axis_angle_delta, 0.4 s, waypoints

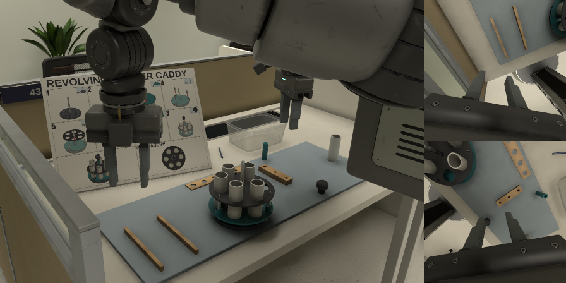R 454 -197 942, 0 0 -100, 87 -49 0, 41. L 451 270 956, 0 0 -100, -71 -71 0, 40. Base. Camera -41 581 1268, 64 -66 -39, -71 -70 3

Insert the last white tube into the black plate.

right position: -0.8 -15.0 0.0; rotation: 0.00 -0.01 1.00 12.0; gripper: 4.5
left position: 0.0 0.0 0.0
base: 0.0 0.0 0.0
